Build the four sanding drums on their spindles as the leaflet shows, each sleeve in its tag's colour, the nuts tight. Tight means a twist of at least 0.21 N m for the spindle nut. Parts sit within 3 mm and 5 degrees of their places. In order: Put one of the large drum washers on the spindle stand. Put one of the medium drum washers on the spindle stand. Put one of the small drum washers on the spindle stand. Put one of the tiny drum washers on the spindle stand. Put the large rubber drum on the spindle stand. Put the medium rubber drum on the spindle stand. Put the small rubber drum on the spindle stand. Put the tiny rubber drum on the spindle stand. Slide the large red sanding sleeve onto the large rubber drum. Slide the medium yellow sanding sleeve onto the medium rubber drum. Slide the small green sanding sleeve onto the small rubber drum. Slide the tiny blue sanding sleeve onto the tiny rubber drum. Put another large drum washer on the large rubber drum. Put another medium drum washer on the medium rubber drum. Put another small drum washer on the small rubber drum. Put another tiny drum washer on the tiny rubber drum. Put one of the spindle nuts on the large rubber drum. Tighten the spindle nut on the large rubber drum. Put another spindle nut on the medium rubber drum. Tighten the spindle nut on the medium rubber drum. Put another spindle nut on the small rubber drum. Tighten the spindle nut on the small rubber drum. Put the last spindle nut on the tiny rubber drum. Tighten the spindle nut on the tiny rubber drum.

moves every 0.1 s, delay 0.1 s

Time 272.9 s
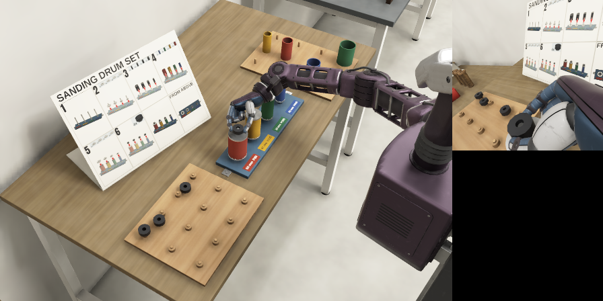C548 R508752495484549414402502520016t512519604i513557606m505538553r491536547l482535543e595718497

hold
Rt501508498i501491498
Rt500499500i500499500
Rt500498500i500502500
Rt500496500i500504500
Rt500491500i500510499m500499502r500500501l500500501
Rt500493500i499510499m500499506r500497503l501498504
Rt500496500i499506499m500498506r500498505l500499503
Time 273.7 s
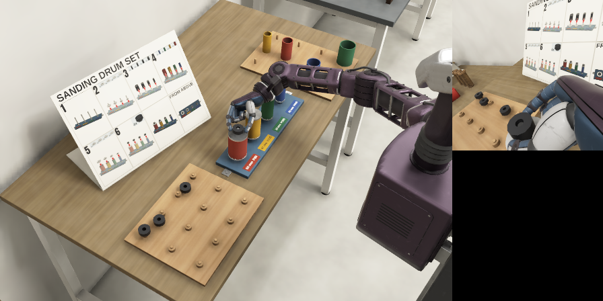C548 R508751495484549414402502520023t512515604i513562606m505538553r491536547l481535543e595718497

Ri499501500m500499506r500499503l501498504
R500496498501499500500m500500504r500500502l500500502
R500491498502498501500m500501503r500500502
R500489498505495502500l500500501
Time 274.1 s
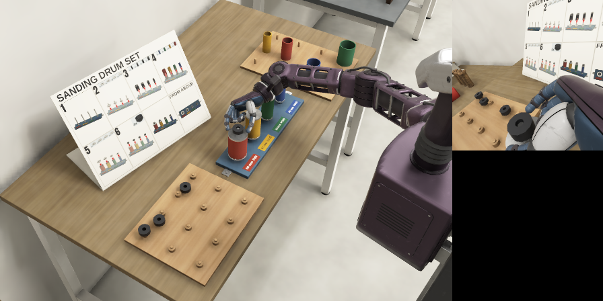C548 R508751495484549414402502519029t512510604i512568605m505536560r492534551l482533547e595718498

R499492498508492504500r500500502l500500501
R499496498511488505500r500500502l500500501
R499497498512486506500l500500501
R499496498512486506500r500500502
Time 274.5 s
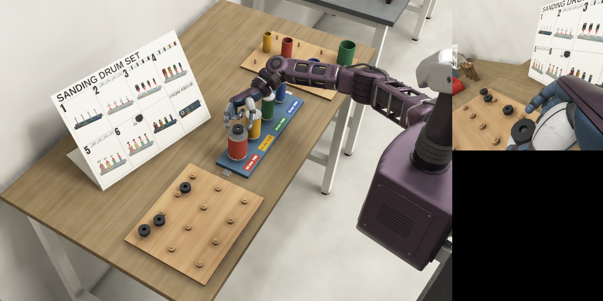C548 R508748495491557418400496508029t512510604i512568605m505537562r492534554l482534548e592716498

R499496497513486506500
R499496497513487506500
R499496497513487505500
R499496497513486506500
